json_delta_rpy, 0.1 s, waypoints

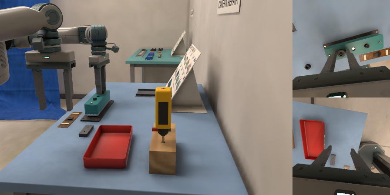R 486 -450 149, 0 0 -100, -98 19 0, 74. L 586 -42 84, 0 0 -100, -31 -95 0, 38. Camera 695 -1205 402, 8 95 -30, 100 -9 0

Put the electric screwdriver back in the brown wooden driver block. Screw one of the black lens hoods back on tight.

{"right": {"position": {"x": 0.1, "y": -0.1, "z": -0.5}, "rotation": {"roll": 0.2, "pitch": 0.0, "yaw": 0.5}}, "left": {"position": {"x": -0.7, "y": 0.6, "z": -1.0}, "rotation": {"roll": 0.1, "pitch": 0.0, "yaw": 20.0}}}
